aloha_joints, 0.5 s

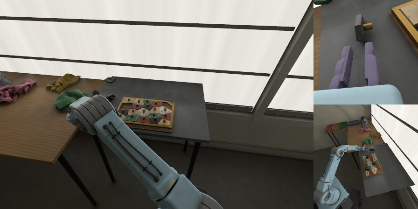R joints -26 61 -6 72 -107 72 -70, 774 106 880, 65 -71 -28, -74 -67 1, 21. Torso joints 449. Base. Head -27 40. Camera 16 146 1447, 68 -35 -64, -45 -89 0
[-0.448, 1.066, -0.111, 1.251, -1.862, 1.252, -1.229, 0.29, 0.449, 0.000, 0.000, 0.000, -0.470, 0.698]

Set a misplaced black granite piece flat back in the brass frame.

[-0.425, 1.090, -0.114, 1.213, -1.865, 1.231, -1.222, 0.29, 0.449, 0.000, 0.000, 0.000, -0.469, 0.698]
